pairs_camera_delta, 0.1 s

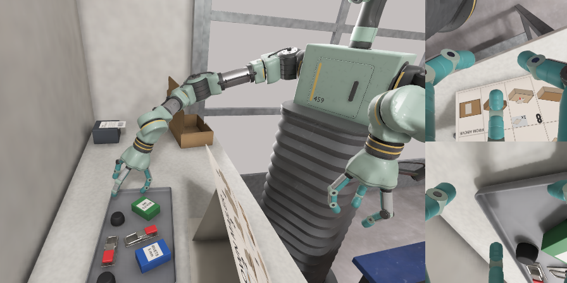R -296 147 784, -48 84 26, 69 54 -49, 100, tips 0 -55 147, 57 33 146, -47 27 147. L 317 155 530, -8 89 45, 36 45 -82, 52, tips 0 34 147, 30 -17 147, -30 -17 147. Base. Camera 549, 8 -89 -44

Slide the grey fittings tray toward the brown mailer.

R: position x=-15 y=-20 z=+43 rotation rx=+0.3 ry=+0.9 rz=-0.6 grip=+10 thumb thumb_x=+0 thumb_y=-4 thumb_z=+0 index index_x=+9 index_y=-2 index_z=-1 middle middle_x=-4 middle_y=+2 middle_z=+0 | L: position x=+0 y=+0 z=+0 rotation rx=-0.1 ry=+0.0 rz=+0.0 grip=+1 thumb thumb_x=+0 thumb_y=+0 thumb_z=+0 index index_x=+0 index_y=+0 index_z=+0 middle middle_x=+0 middle_y=+0 middle_z=+0 | base forward=+0 left=+0 turn_left=+0.0
